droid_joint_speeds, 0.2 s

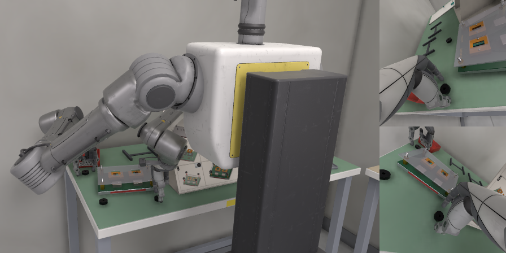R joints 77 -3 -96 107 -136 108 -40, 319 119 26, 0 0 -100, 97 -23 0, 29, tips 13 20 134, 16 82 135, 7 47 80, -11 44 71. L joints 26 43 -23 96 75 -74 -43, 615 282 16, 0 0 -100, -32 95 0, 29, tips 14 -20 134, 16 -82 136, 7 -47 80, -11 -44 71. Torso joints 815. Base. Camera -638 564 589, 83 -48 -30, -49 -87 4

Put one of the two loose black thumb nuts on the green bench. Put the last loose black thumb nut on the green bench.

[0.14, 0.12, 0.23, 0.19, 0.15, 0.12, -0.09, 0.72, 0.000, 0.000, 0.000, 0.000, 0.000, 0.000, 0.000, 0.000, 0.000, 0.000, 0.000, 0.000, 0.00, 0.01, 0.01, 0.02, 0.00, -0.01, 0.01, 0.72, 0.000, 0.000, 0.000, 0.000, 0.000, 0.000, 0.000, 0.000, 0.000, 0.000, 0.000, 0.000, -0.001, 0.000, 0.000, 0.00]
